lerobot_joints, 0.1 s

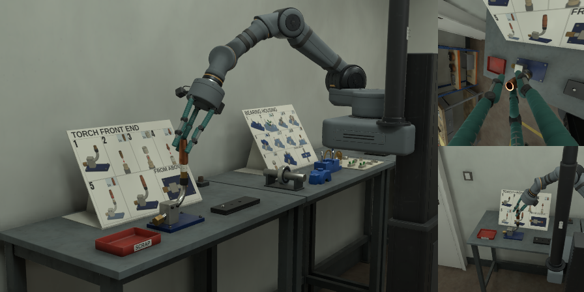R joints 31 -90 45 81 21 29 159, 446 454 1075, 9 55 -83, 78 -56 -28, 31. Torso joints 873. Base. Camera -574 1620 1306, 60 -79 -15, -80 -61 0
{"j1.pos": 31.2, "j2.pos": -90.3, "j3.pos": 44.9, "j4.pos": 81.2, "j5.pos": 21.0, "j6.pos": 28.8, "j7.pos": 159.0, "grip.pos": 24, "t1.pos": 873.1, "forward.pos": 0.0, "left.pos": 0.0, "turn_left.pos": 0.0}

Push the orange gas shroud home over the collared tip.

{"j1.pos": 31.4, "j2.pos": -90.7, "j3.pos": 45.7, "j4.pos": 81.1, "j5.pos": 21.9, "j6.pos": 27.9, "j7.pos": 158.6, "grip.pos": 0, "t1.pos": 873.2, "forward.pos": 0.0, "left.pos": 0.0, "turn_left.pos": 0.0}
